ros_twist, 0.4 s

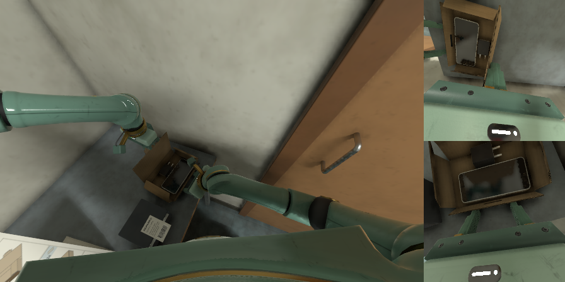R 361 59 819, 32 49 -81, 84 -55 0, 66. L 450 198 941, 0 0 -100, 55 84 -1, 0. Base. Head -5 54. Camera 118 -7 1432, 59 -5 -81, -9 -100 0

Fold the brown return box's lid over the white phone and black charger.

right_twist: {linear: {x: 0.010, y: 0.017, z: 0.000}, angular: {x: 0.04, y: -0.02, z: 0.00}}
right_gripper: {position: 0.066}
left_twist: {linear: {x: 0.010, y: 0.015, z: 0.000}, angular: {x: 0.00, y: 0.00, z: 0.00}}
left_gripper: {position: 0.000}
cmd_vel: {linear: {x: 0.000, y: 0.000}, angular: {z: 0.000}}
head: {pan: 0.00, tilt: 0.00}
